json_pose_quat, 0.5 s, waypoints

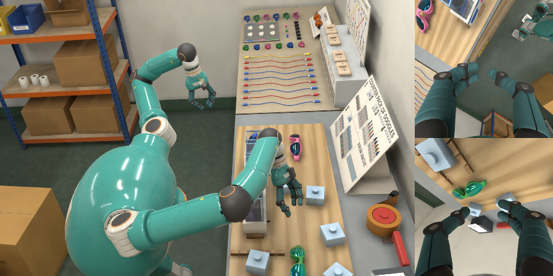R 540 -33 168, 28 -36 -89, 47 86 -20, 50, tips 0 -34 146, 12 33 146, -12 33 146. L 228 422 268, 18 0 -98, -85 -50 -16, 16, tips 0 17 145, 12 -16 146, -12 -16 147. Base. Camera 470 -1032 1220, -14 79 -60, 99 9 -11
{"right": {"position": [0.540, -0.033, 0.168], "rotation": [0.180, 0.218, 0.948, -0.146], "gripper": 0.050, "thumb": [0.000, -0.034, 0.146], "index": [0.012, 0.033, 0.146], "middle": [-0.012, 0.033, 0.146]}, "left": {"position": [0.228, 0.422, 0.268], "rotation": [0.047, -0.862, 0.499, -0.076], "gripper": 0.016, "thumb": [0.000, 0.017, 0.145], "index": [0.012, -0.016, 0.146], "middle": [-0.012, -0.016, 0.147]}, "base": [0.000, 0.000, 0.000]}

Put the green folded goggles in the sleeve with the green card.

{"right": {"position": [0.556, -0.048, 0.111], "rotation": [0.148, 0.629, 0.750, -0.140], "middle": [-0.012, 0.032, 0.146]}, "left": {"position": [0.228, 0.422, 0.269], "rotation": [0.045, -0.860, 0.502, -0.080], "middle": [-0.012, -0.016, 0.146]}}
